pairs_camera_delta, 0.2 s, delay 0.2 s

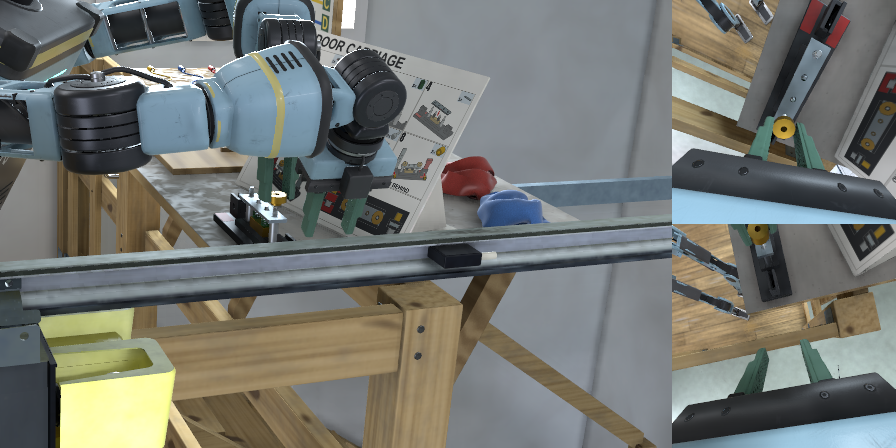R -9 0 1430, -23 76 61, 91 -6 41, 45. L -84 -46 1585, -8 95 31, 81 -12 58, 29. Base. Camera 555, 8 -95 -31

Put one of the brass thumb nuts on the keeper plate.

L: position x=+1 y=+4 z=+3 grip=-29 | base forward=+0 left=+0 turn_left=+0.0
